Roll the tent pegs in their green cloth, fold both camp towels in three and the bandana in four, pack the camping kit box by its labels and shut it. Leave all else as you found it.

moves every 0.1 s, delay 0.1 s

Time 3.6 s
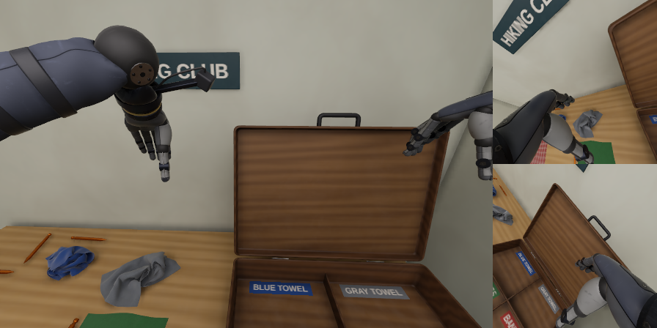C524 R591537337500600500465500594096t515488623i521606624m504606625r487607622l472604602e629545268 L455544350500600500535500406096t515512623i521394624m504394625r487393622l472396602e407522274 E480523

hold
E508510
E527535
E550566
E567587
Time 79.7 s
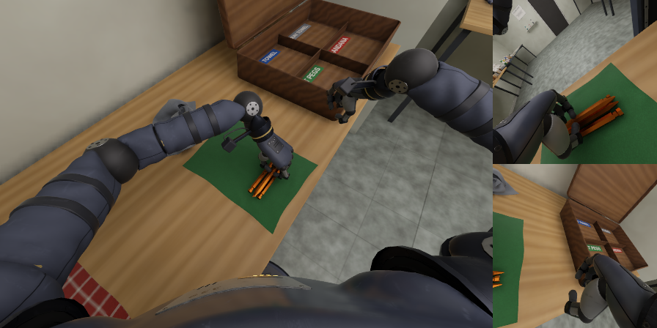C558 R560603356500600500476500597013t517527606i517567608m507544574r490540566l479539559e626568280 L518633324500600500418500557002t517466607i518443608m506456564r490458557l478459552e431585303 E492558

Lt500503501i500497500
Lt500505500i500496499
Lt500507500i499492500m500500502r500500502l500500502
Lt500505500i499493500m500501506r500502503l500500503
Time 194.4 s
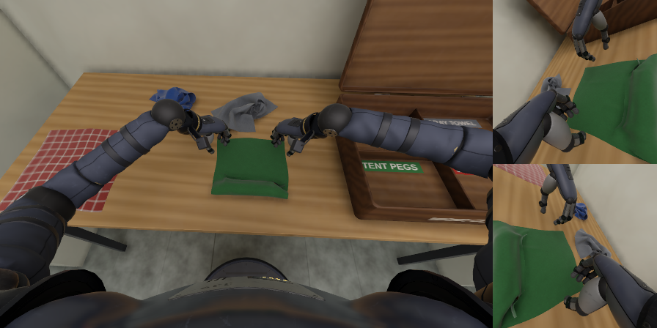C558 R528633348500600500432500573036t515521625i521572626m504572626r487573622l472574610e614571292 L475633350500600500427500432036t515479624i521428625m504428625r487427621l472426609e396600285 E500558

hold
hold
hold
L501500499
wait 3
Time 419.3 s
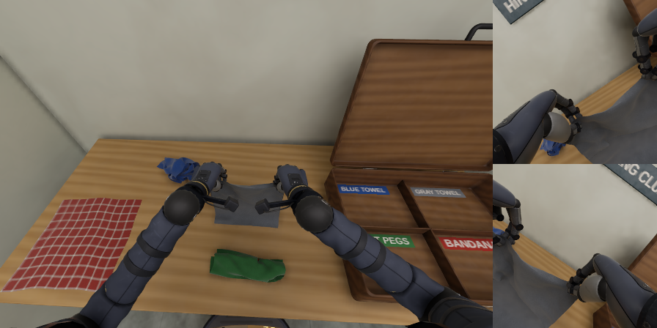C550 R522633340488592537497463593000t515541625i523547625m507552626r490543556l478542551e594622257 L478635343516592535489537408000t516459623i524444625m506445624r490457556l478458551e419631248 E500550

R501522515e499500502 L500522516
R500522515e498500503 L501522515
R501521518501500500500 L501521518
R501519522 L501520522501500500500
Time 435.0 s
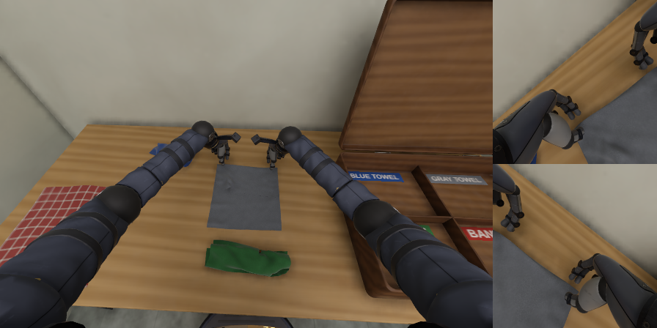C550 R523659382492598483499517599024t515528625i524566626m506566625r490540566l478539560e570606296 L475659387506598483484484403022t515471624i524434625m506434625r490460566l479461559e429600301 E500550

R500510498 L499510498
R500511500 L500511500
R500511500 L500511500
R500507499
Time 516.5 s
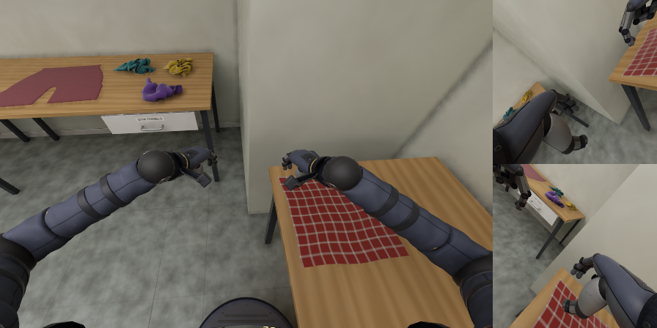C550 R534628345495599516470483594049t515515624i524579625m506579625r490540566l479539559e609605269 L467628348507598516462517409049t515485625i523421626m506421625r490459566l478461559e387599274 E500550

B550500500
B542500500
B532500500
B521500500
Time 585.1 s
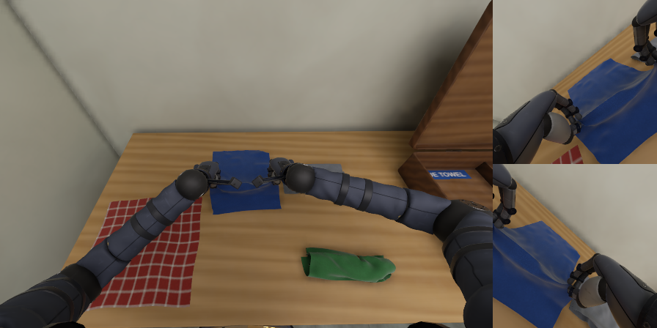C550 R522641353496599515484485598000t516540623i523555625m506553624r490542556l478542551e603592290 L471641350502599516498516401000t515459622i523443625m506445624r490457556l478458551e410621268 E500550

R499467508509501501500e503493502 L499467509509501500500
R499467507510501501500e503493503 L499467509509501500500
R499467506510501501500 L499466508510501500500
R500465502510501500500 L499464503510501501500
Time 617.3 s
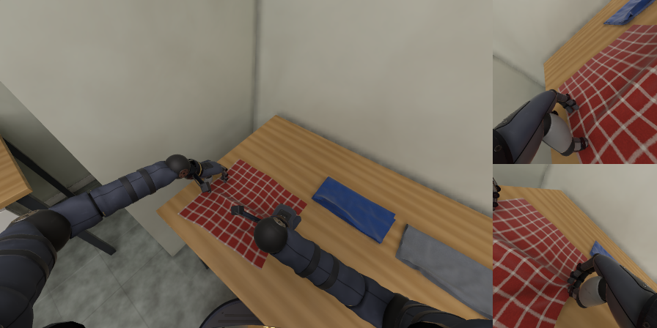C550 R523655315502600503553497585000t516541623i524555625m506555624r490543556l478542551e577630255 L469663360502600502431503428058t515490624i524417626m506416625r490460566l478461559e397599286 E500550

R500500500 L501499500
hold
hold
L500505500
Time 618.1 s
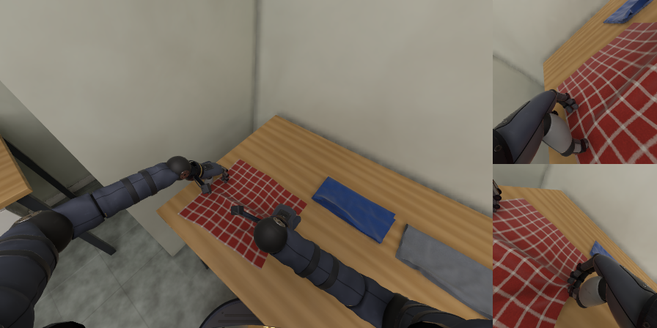C550 R523655315502600503553497585000t516541623i524555625m506555624r490543556l478542551e577630255 L470665360502600502431503428060t514491624i524416626m506416625r490460566l478461559e397600287 E500550

L500503500t501495500i500504500m500504500
L501503501t501494500m500505500
L501503501i500505500m500505500
L501503501i500504500m500504500
Lt500495500
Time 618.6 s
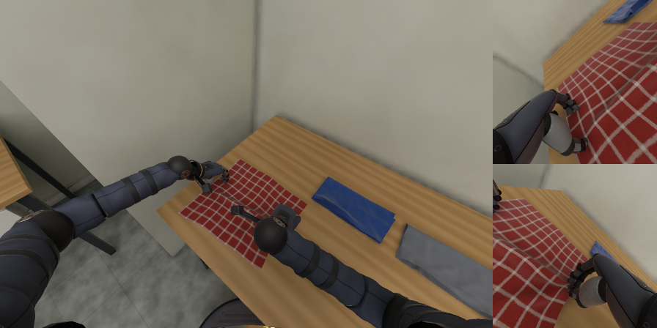C550 R523655315502600503553497585000t516541623i524555625m506555624r490543556l478542551e577630255 L470665361502600502431503428052t515489624i524421626m506421625r490460566l478461559e398600287 E500550

hold
Lt500497500i500502500m500501500
Lt501492499i500504499m500503499r500500499l501499499
Lt501490499i500505499m500504499r500500497l501499497
L501503501t501487499i500506499m500506499
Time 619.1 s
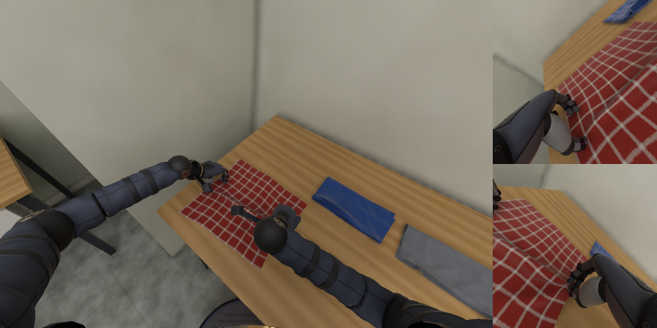C550 R523655315502600503553497585000t516541623i524555625m506555624r490543556l478542551e577630255 L470665361502600502431502428044t515484624i524426625m506424625r490460565l479461558e398600287 E500550

Lt501489499i500506499m500506499r500500497l501500498
L501502501t501490499i499505500m500505500r500500497l500500498
L501502501t501492499i499505500m500505500l500500498
Lt500494499i500505500m500505500r500500497l500500498
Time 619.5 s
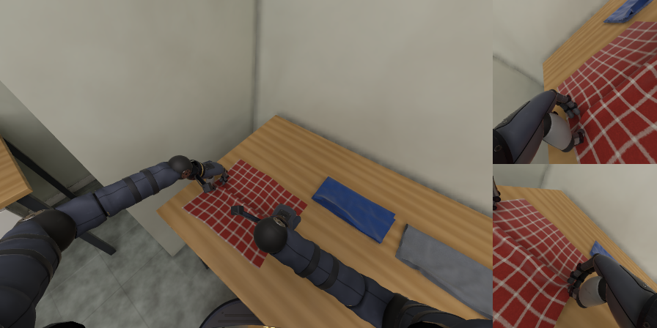C550 R523655315502600503553497585000t516541623i524555625m506555624r490543556l478542551e577630255 L470665361502600502431503428025t516472623i523433624m506431624r490460561l479460555e399600287 E500550

Lt500495499i500505499m500505499r500500497l500499498
L500501500t500495499i500505499m500504499l500499498
Lt500497500i500503500m500503500r499499498l500499498
Lt500500501
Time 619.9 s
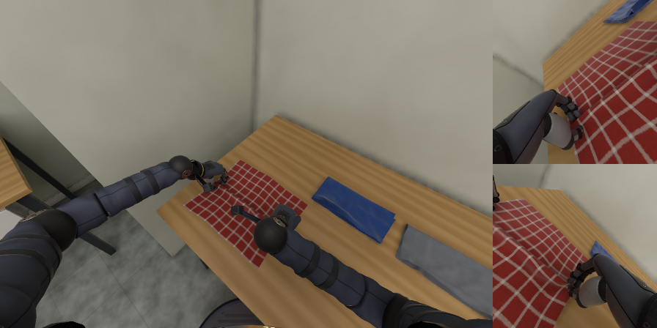C550 R523655315502600502553497585000t516541623i524555625m506555624r490543556l478542551e577630255 L471665361502600502431503428013t516466622i523438624m506437623r491460558l479459553e399600287 E500550

Lt500497500i500503500m500503500r500499499l500499499
L501501501t500495499i500504499m500504499r500499499
Lt500495499i500505500
L501501502t500495499i500504500m500503500r500498499
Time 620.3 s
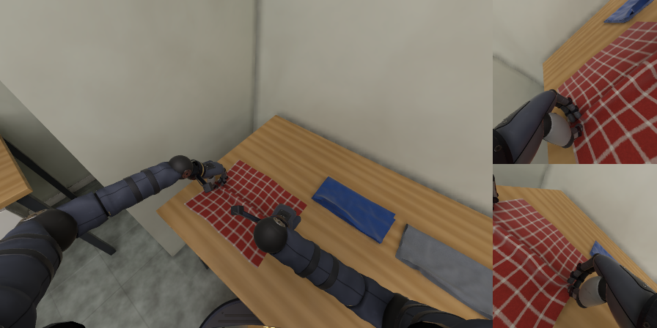C550 R523655315502600503553497585000t516541623i524555625m506555624r490543556l478542551e577630255 L471665361502600502431503428006t516463622i523442624m506441623r490458556l478458551e399600287 E500550

L501501501
Lt500496499i499503499m500503500
Lt500496499i499504499
L500501500m500503500
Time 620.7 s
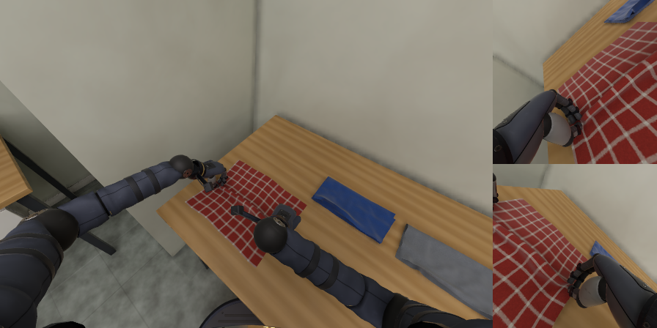C550 R523655315502600503553497585000t516541623i524555625m506555624r490543556l478542551e577630255 L471665362502600502431503428002t516461622i523444624m506444623r490457556l478458551e399600288 E500550

Lt500496499
Lt500495499i500503499
Lm500503499
Lt500495499i500503500
Lt500494498
Li499503499m500503499
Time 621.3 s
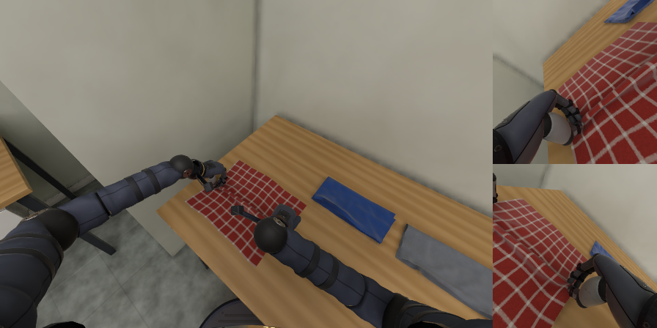C550 R523655315502600503553497585000t516541623i524555625m506555624r490543556l478542551e577630255 L471665362502600502431503428000t516460622i523447624m506445624r490457556l478458551e399600288 E500550

Li499503499m500504499
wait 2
R500497500 L500494500t500493498i500504499
R500494500 L499485500e494492503
R500492500 L499478501m500503499e493489504
R500491500 L500477500t501495499i499504499m500502500
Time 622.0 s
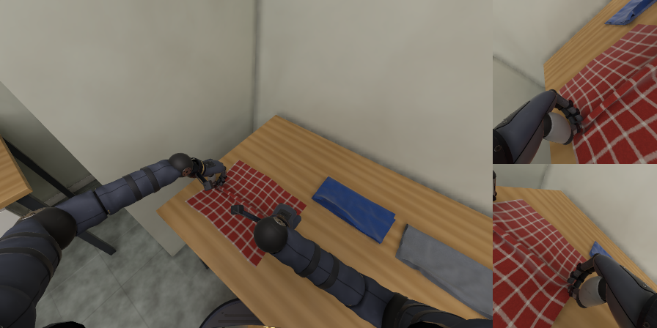C550 R523653315502600502553497585000t516541623i524555625m506555624r490543556l478542551e576630255 L471661362502600502431503428000t515457621i523448624m506448623r490457556l478458551e397597288 E500550

R501487499e500498507 L501475499i499503499m500503499
R501483499 L500474499t500507503i500498501m500498502r500501502l500501501
R500480500e486505496 L499473501t500502503i501502501m500502502r500503510l501503508
R499479501e471511481 L499474500t500501502i501502501m500502501
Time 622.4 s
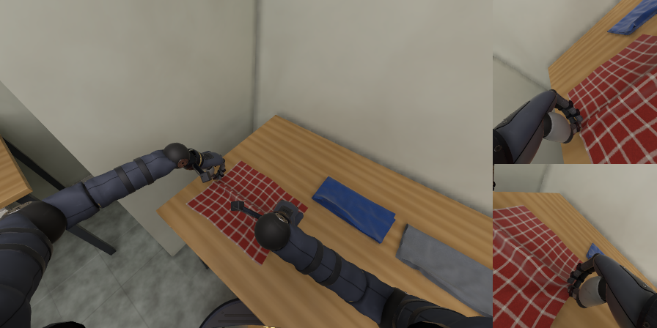C550 R523647315502600503553497585000t516541623i524555625m506555624r490543556l478542551e574630256 L471649362502600502431503428000t515460623i523447625m506447625r490458557l478459552e395593289 E500550

R500479499e465511477 L499474499t500496500
R500479499i499495498e465508480 L499473499t500495499i499503499m500503499
R500478499502500499500e467506485 L499473499501499499500t501491497i498504498m500504498r500499499l500499499
R500476499504500497500e470503489 L499474499503500497500t501489496i498505498m499505497r500500497l500500497
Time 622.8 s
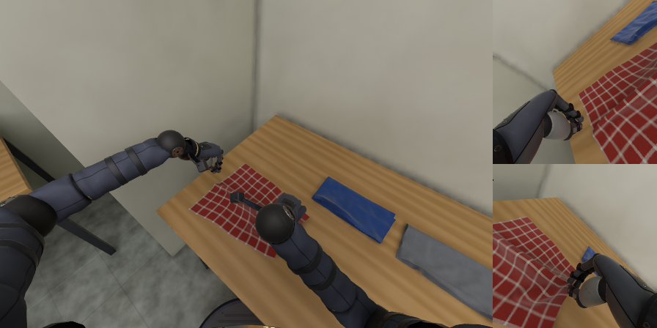C550 R523638315501600502553497585000t516541623i524555625m506555624r490543556l478542551e559634248 L471638362502600502431503427000t515459625i524450626m507449625r490460566l479461559e392589290 E500550

R499475498505500496500e473501493 L498474498504500496500l501500497
R498474498506500496500e476500495 L498473498505500495500t501489496i499506498m499505498r500500497l501500497
R499474498506500496500e478499498 L498474498505500495500t501488495m500506497r500500497
R499474498505500497500e480498500 L498475498504500496500t501489496r500500497l500500498
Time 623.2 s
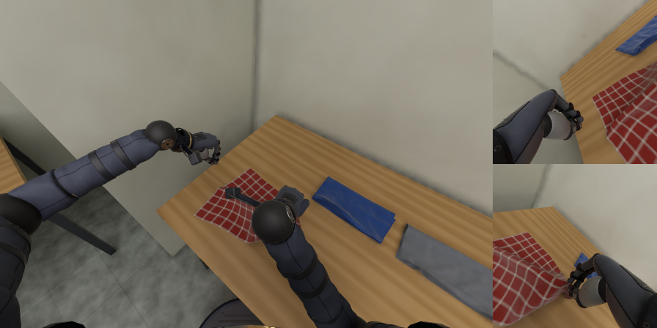C550 R523626315507599510553488584000t516541623i524555625m506555624r490543556l478542551e548634246 L470626361509599509432513428000t515457624i524450625m506450625r490460562l479461555e388586288 E500550

R499482499504500498500e486498501 L499482499503500497500t501490497i498505498m500505498r500500497l500500498
L500493499t501491497l500499498
R500499500 Lt501492497i498504498m499504498r499499498
Lt501493497l500499499
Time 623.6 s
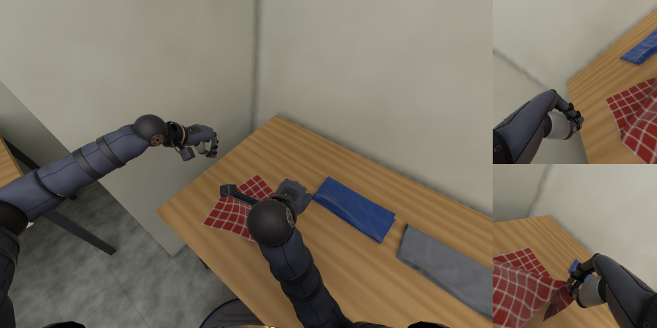C550 R523620314509598515552483583000t516541623i524555625m506555624r490543556l478542551e545634246 L470620361512598513432518428000t515457624i524450625m507450625r491460559l479460553e386585287 E500550

Lt501491497i499504498r500498499l500499500
Lt501488496i499506498m500505497r500498499l500499500
Ll500499499
Lt501489496r500499499
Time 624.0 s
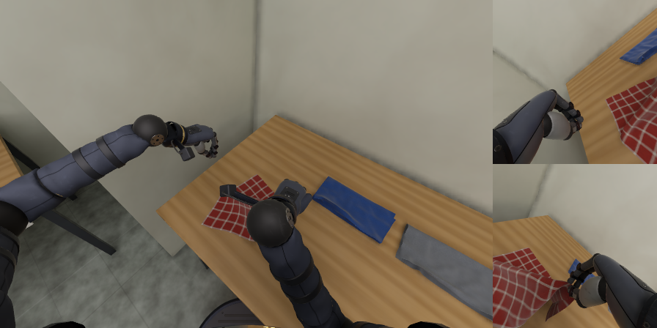C550 R523620314509598515552483583000t516541623i524555625m506555624r490543556l478542551e545634246 L470620361512598513432517428000t515457624i524450625m507450625r490458557l478459552e386585287 E500550

Lt501492497i498504498m499504498
hold
Lt501491497r500500501l500500501
Lt501489496i498506498m499505497
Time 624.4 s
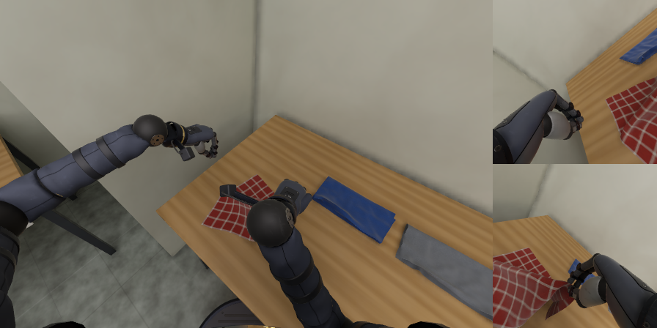C550 R523620314509598515553483583000t516541623i524555625m506555624r490543556l478542551e545634246 L470620361512598513432517428000t515457624i524450625m506450625r490457557l478458552e386585287 E500550

Lr499500500l501500500
Ll500500499
Lr500500499l500500499
hold
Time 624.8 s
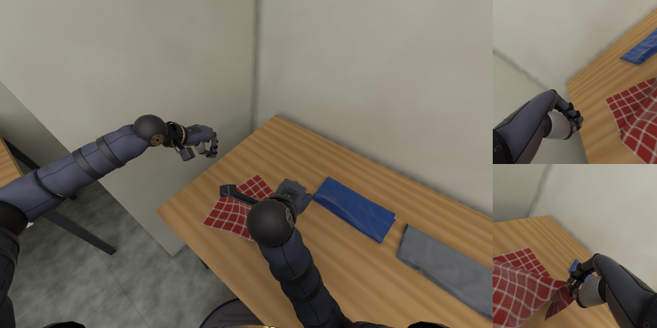C550 R523620314509598515553483583000t516541623i524555625m506555624r490543556l478542551e545634246 L470620361512598513432517428000t515457624i523450626m506450625r490457557l478458551e386585287 E500550

hold
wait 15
R506511496498501501500e512502494 L503507498499500501500t501491496i499505498m500504498
R511522491497501502500e519503484 L505514496497500503500t501502500i501494501m501494501r500501502l500500501
R514525489496501502500e515503472 L506517494496500504500t500522502i502478502m501479502r500500504l501502505
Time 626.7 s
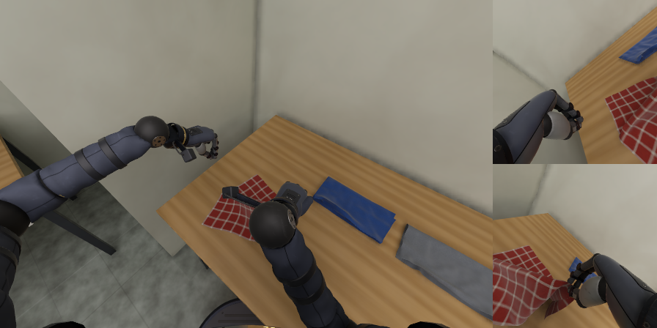C550 R525625312508599512553485583000t516541623i524555625m506555624r490543556l478542551e549635242 L471623360510599511432515428000t515457624i524449626m506449625r490458557l478458552e387586287 E500550

R513525489496501502500 L507517494497500503500t500531501i501472500m500468501r500502508
R511526491497501502500 L506519494498500503500t500529500i500476500m500477500l500501503
R509528492497501502500 L507521493497500503500i499485498m500485499r500501504l500500502
R509528493497501502500e519499481 L509522492497500502500r500500502
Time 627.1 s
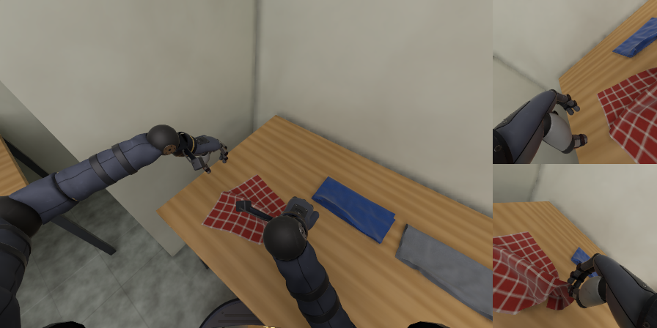C550 R530637308505600507555492583000t516541623i524555625m506555624r490543556l478542551e555635231 L473632357505600506432508428055t515489625i524419626m506419626r490460565l478460556e390589288 E500550

R509528493497502502500e521499485 L509522492498500502500l500500502
R508527494498502502500e517498485 L509521493498500502500
R506526495e513497485 L509521492
R505525495499501501500 L508520492499500501500l501500501
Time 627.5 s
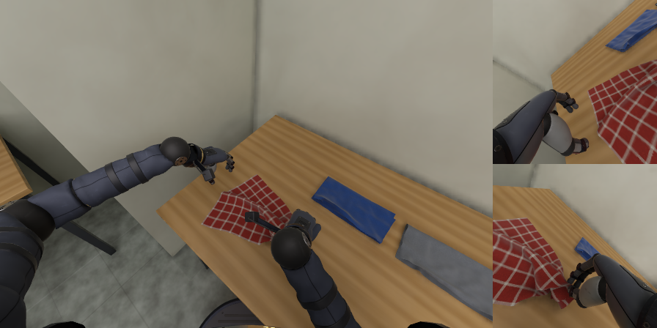C550 R533649306503600504557496582000t516541623i524555625m506555624r490543556l478542551e562634224 L477641353503600503431504427060t515491625i524416625m507415626r490460566l478460558e393593288 E500550

R504523495498501501500 L508518493499500501500
R503514497 L505511496
Ll500501501
L500500500
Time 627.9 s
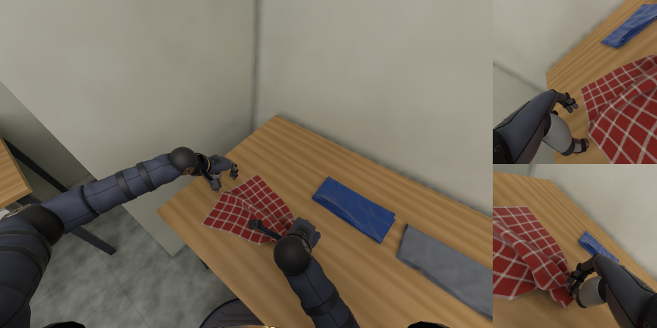C550 R534655304502600502558498582000t516541623i524555625m506555624r490543556l478542551e564633220 L479646351502600502431503427060t515491625i524416625m507415626r490460566l479461560e395596288 E500550

R500500500
Lt500498500i500503500m500503500
L503504499500499500500t500495500i500505500m500505500
L507510497500497500500i500505500m500505500
L509513496500496500500t500496500i500504500m500505500
L509513496500496500500t500499500i500501500m500501500
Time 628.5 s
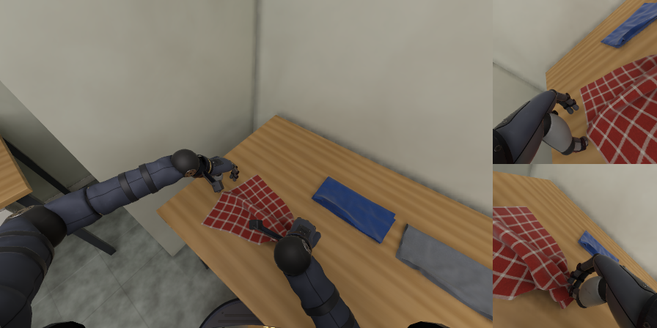C550 R534655304502600502558497582000t516541623i524555625m506555624r490543556l478542551e564633220 L481649350502600502433503425051t515487625i524421625m507420626r490460566l479461560e397598287 E500550

L510513496500496500500t500495499i500503500m500503499r500500499l500500499
L509513496500496500500t499500500i500501500m500501500r500501500l501500500
L507513496t500495500i500503500m500503500r500500499l500500499
L505513497t499500500i500499500m500499500r500500501l500500501
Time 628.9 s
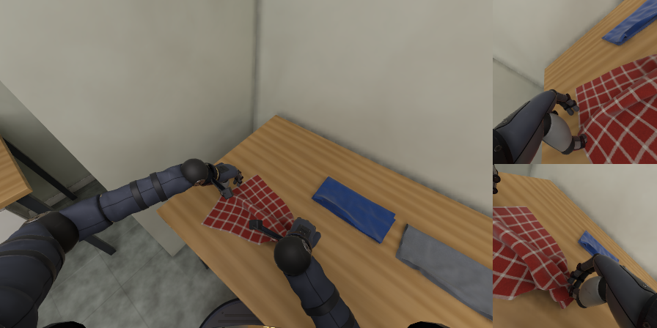C550 R534655304502600502558497582000t516541623i524555625m506555624r490543556l478542551e564633220 L485655349502600502438503422046t515484624i524423625m506423625r490460566l479461559e401603286 E500550

L504512499i500499500m500499500
L504512499t500501500i500499500
L502515499t500501500
L500518500l500500499
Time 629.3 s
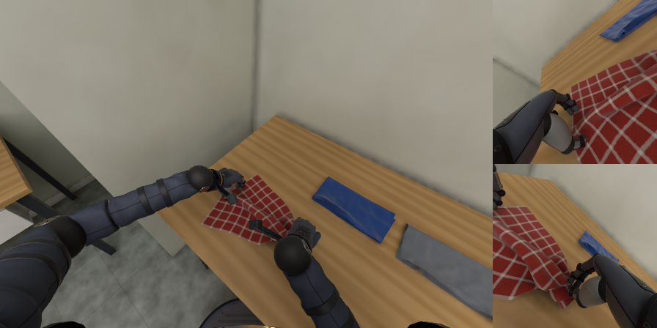C550 R534655304502600502558497582000t516541623i524555625m506555624r490543556l478542551e564633220 L487661348502600502438503422045t515483624i524423625m507423625r490460567l479461560e403605285 E500550

L500512500
L500505500
hold
hold
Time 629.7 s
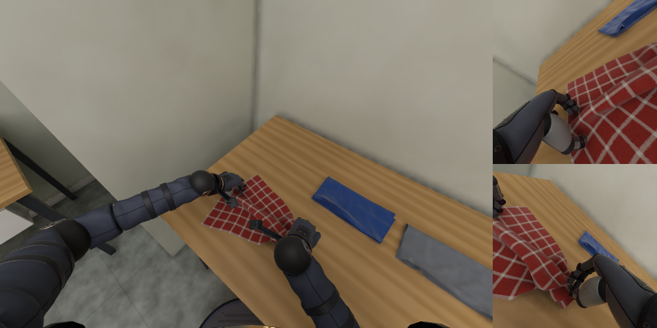C550 R534655304502600502558497582000t516541623i524555625m506555624r490543556l478542551e564633221 L487665349502600502438503422046t515484624i524423625m507423625r490460567l478461559e404606285 E500550

R500500501 Lt501508500i500493500m500493500
Lt501509500
Lt501510500
hold
Lt501505500
